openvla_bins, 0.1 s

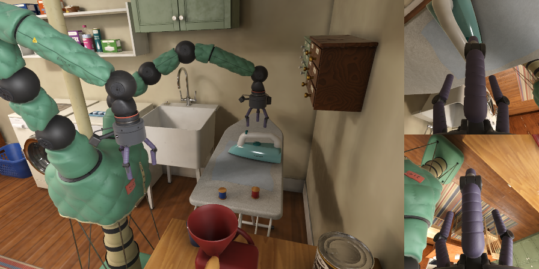R -193 97 714, 5 91 42, 80 22 -57, 89. L 271 -53 1200, 5 91 42, -29 41 -86, 82. Camera 1544, -5 -91 -42

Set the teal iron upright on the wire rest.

128 128 128 128 128 128 223 129 137 132 128 128 128 204
